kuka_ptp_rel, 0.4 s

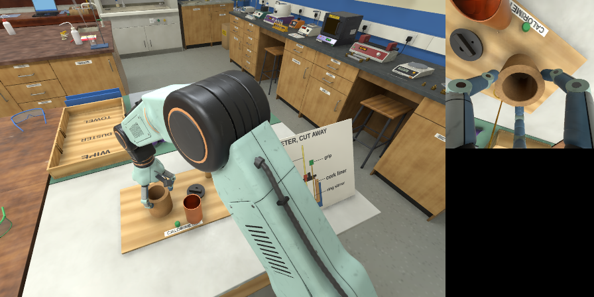R joints -23 36 87 -2 53 -66, 517 218 102, 0 0 -100, 0 100 0, 77, tips 0 -47 146, 41 23 146, -40 22 146. Torso joints 321. Base. Camera 45 177 679, 68 -29 -67, -40 -92 0

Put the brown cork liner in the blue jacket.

PTP_REL {A1 0.83, A2 -6.39, A3 -0.50, A4 0.21, A5 6.85, A6 -1.12}
GRIP(62.3)
